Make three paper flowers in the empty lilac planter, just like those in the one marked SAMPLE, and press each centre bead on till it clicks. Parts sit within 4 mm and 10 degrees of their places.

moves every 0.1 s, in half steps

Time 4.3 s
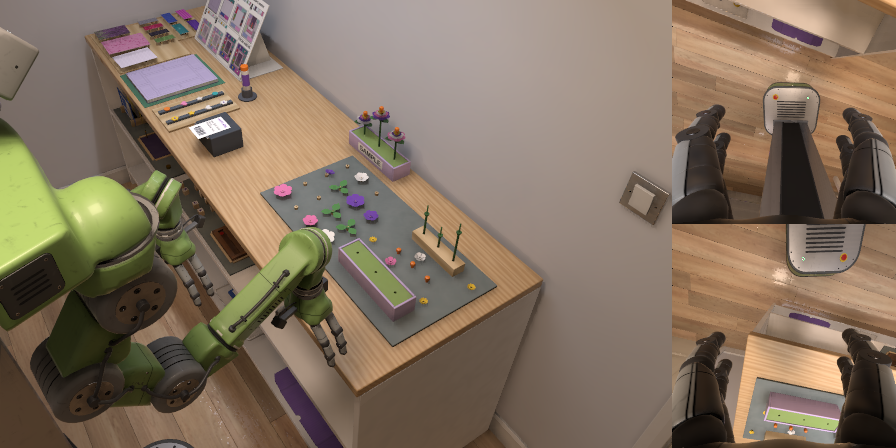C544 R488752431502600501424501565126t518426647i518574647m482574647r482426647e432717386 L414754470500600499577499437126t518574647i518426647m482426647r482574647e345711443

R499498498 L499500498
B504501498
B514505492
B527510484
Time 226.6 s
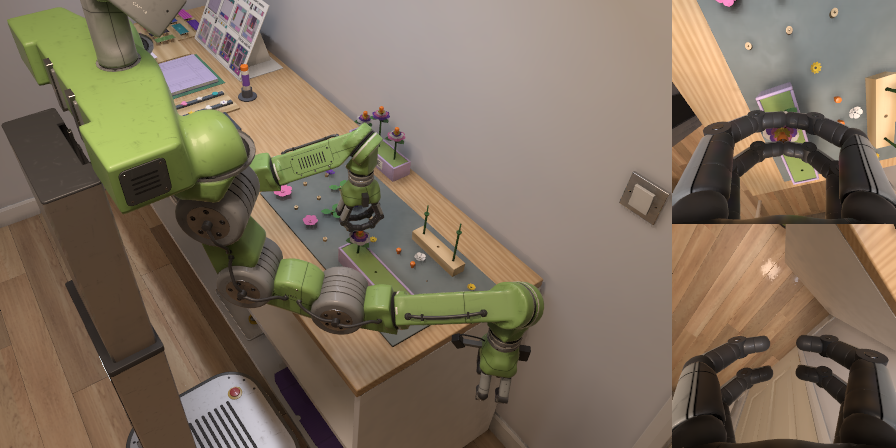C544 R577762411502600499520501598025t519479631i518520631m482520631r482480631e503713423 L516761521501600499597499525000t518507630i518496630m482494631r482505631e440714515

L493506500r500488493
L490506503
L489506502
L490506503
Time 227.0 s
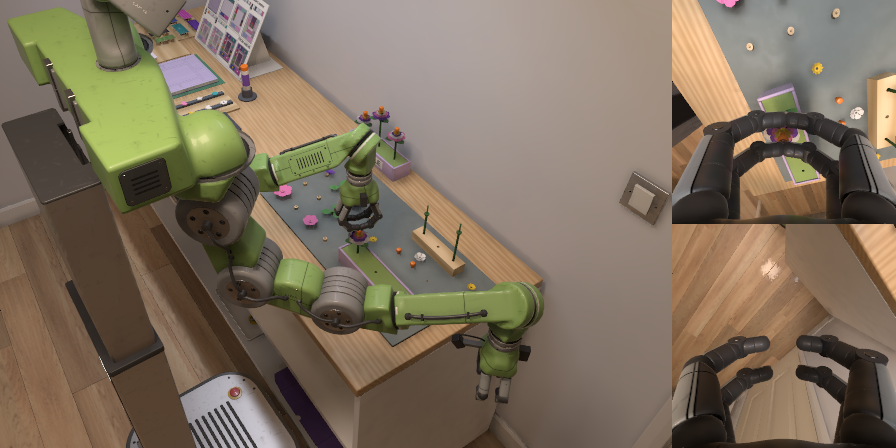C544 R577762411502600499520501598025t519479631i518520631m482520631r482480631e503713423 L515761521501600499597499525000t518507630i518496630m482494630r482505630e439714516

L493508500
L494512501
L494516501
L496518502
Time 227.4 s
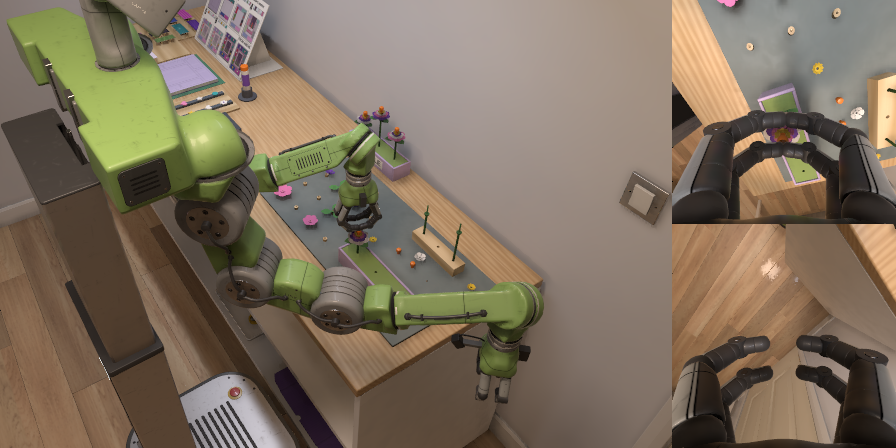C544 R577762410502600499520501598025t519479631i518520631m482520631r482480631e503713423 L515761521502600499597499525000t518507630i518496630m482494629r482505629e439714516

hold
hold
Lr500489495
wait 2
R497492515500508500500 L492512501
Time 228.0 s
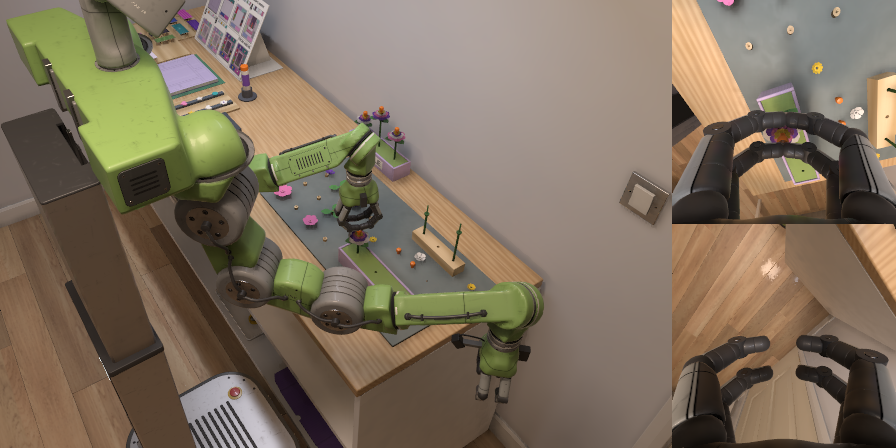C544 R577762411502600499520501598025t519479631i518520631m482520631r482480631e503713423 L515762521502600499597499525000t518507630i518496630m482494629r482505629e439714516

R496486532500516500500 L493508500
R497480555500518500500 L494504501m500511495
R497476572500518500500 L494500501
R498468585500518500500 L494498501
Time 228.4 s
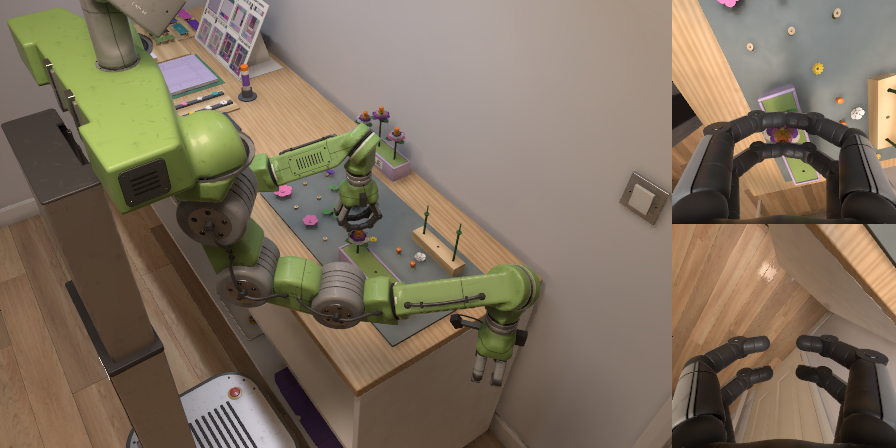C544 R577759421502600498531501595025t519479631i518520631m482520631r482480631e502713427 L515761521501600499597499525000t518507630i518496630m482494629r482505630e439714516

R497464592500518500500 L496496499
R497464596502518501500 L497494500
R495462598502518501500 L497490500
R495464598500518500500 L497482500
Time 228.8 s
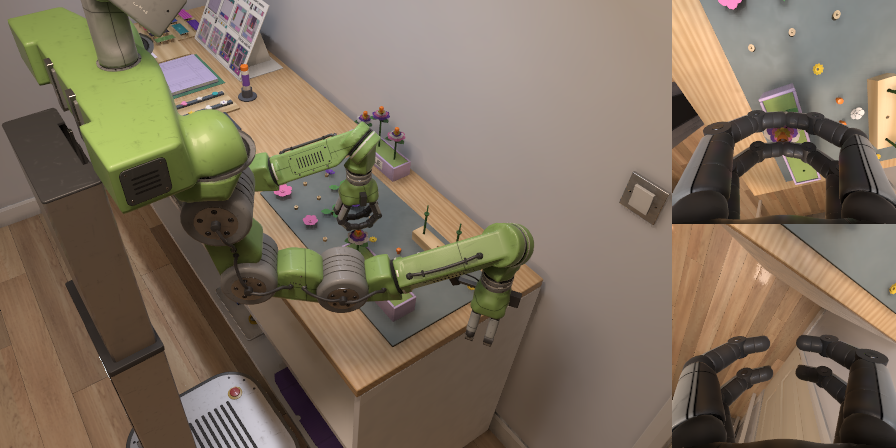C544 R577752440502600498543501590025t519479631i518520631m482520631r482480631e504711435 L515760521501600499597499525000t518507630i518496630m482494630r482505630e439714516

R495466595500518500500 L497476500m500512494
R496468594500518500500 L493470510500502500500
R497466596502518501500 L489470522500508500500m500511494
R495468598503518500500 L482486539500520500500t500496497i500507495m500508495r500492495
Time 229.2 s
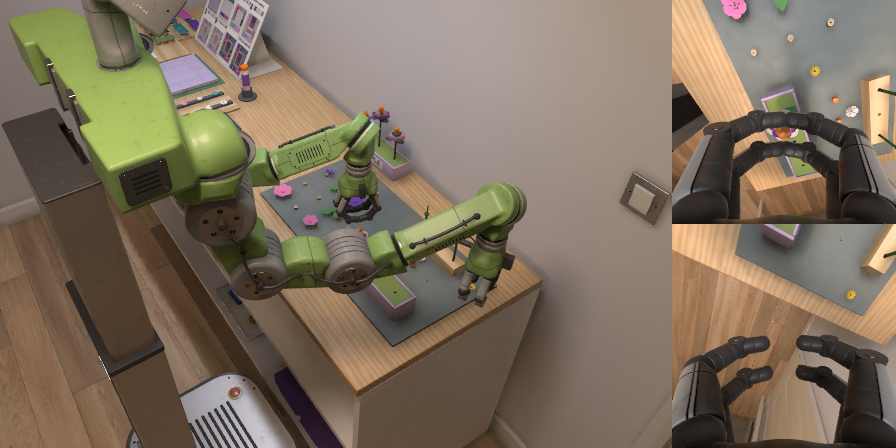C544 R577746460501600497555502584025t519479631i518520631m482520631r482480631e506707444 L514755523501600499597499522000t518507630i518496630m482494630r482505631e439711516

R493470599501518498500 L477506552500532500500t500499499i500501498m500502498r500499498
R487480599500518500500 L475516558500536500500t500505500i500493500m500494500r500506500
R481488600500518500500 L475518561500538500500t500502500i500496500m500497500r500504500
R479496601501518498500 L475518561502538501500t500506500i500492500m500493500r500507500
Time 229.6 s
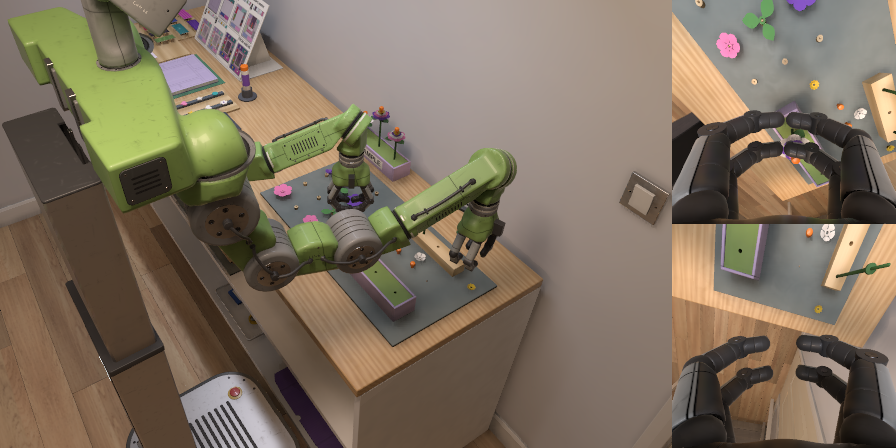C544 R575742481501600497565502576025t519479631i518520631m482520631r482480631e508704454 L509757535501600499600499499003t518510630i518491630m482491630r482509631e435711520

R477498600501518498500 L474518560502538501500t500502500i500497500m500497500r500503500
R477500597503518500500 L475518558500538500500t500506500i500493500m500493500r500507500
R475500598503518500500 L474518556500538500500t500502500i500497500m500498500r500502500
R474502600501518498500 L476522554501538498500t500506500i500494500m500494500r500506500
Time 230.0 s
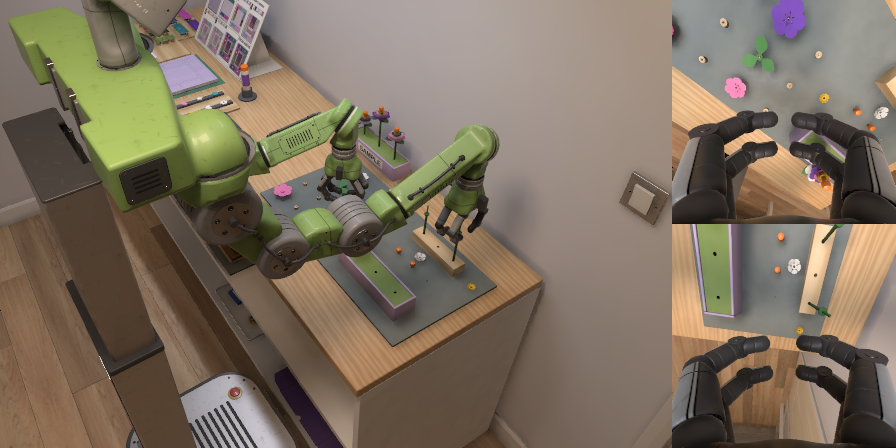C544 R571742501500600497575502566025t519479631i518520631m482520631r482480631e509704464 L505761547500600499596500471014t518515630i518485630m482485630r482515631e433711524

R471502600501518498500 L477528555501538498500t500502500i500498500m500498500r500502500
R473504599501518498500 L478536554500538500500t500506500i500494500m500494500r500506500
R475508598503516500500 L479538549500538500500t500502500i500498500m500498500r500502500
R479526591503510500500 L481542546501538498500t500504500i500495500m500495500r500505500
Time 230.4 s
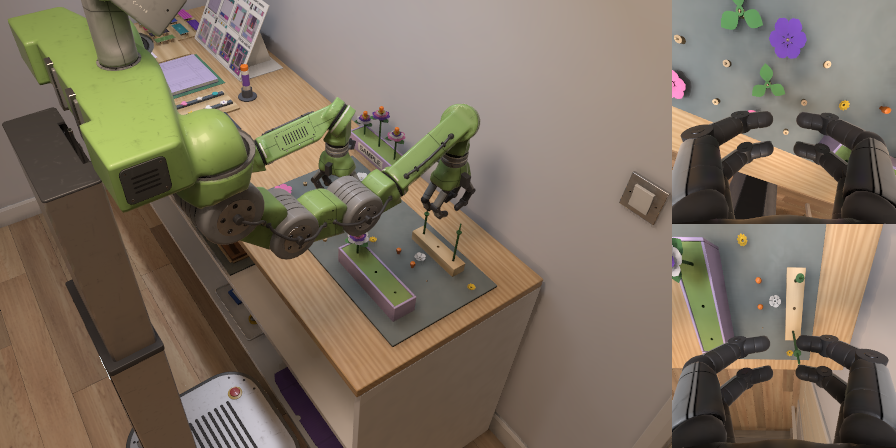C544 R566743523500600497582502557025t519479631i518520631m482520631r482480631e509701476 L501768558500600498584499446024t518520630i518481630m482481630r482519631e431713527

R481548577 L483546544501538498500
R483572557 L487546542503538500500
R490586537 L487544538503536500500
R493592517 L490546527500534500500
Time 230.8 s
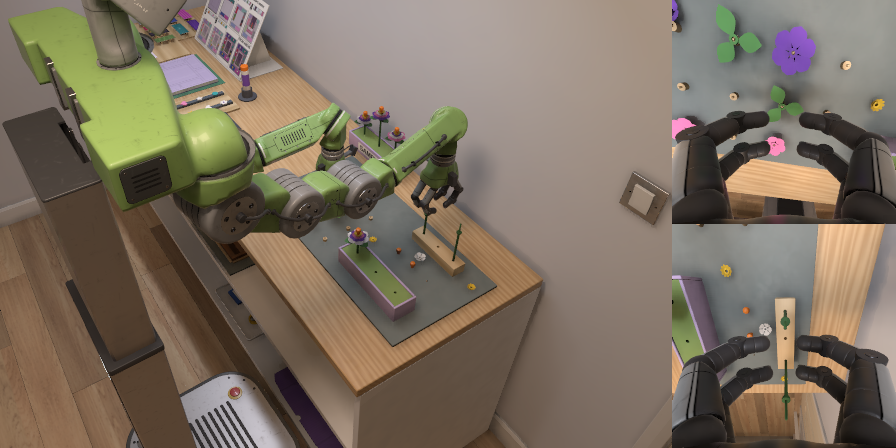C544 R563757536500600497584502555025t519479631i518520631m482520631r482480631e508697483 L498778567500600499567500426029t518522630i518477630m482478630r482523631e430715530

R496584505i500501500 L491546519500530500500
R498568499 L497538508501518498500
R498546499 L499528502
R498524496e506490505 L500514500
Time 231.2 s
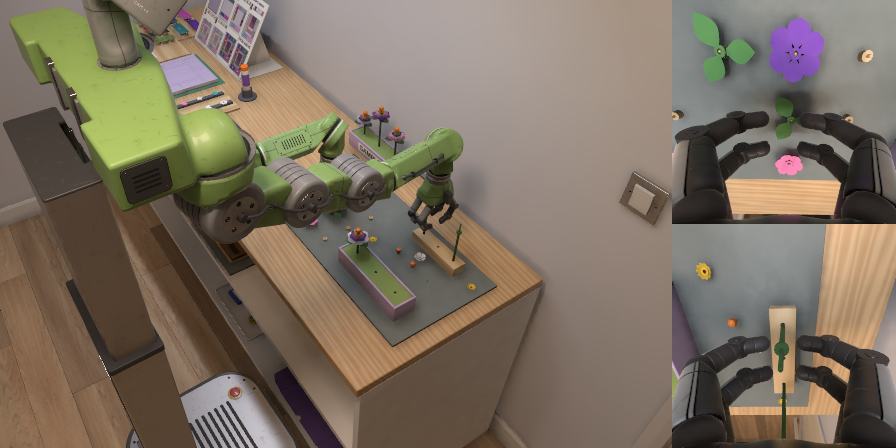C544 R563770537500600497584502555026t519479631i518521631m482520631r482480631e509694485 L497786570499600499556499417029t518522630i518477630m482477630r482523631e430717531

hold
hold
R496496495
hold
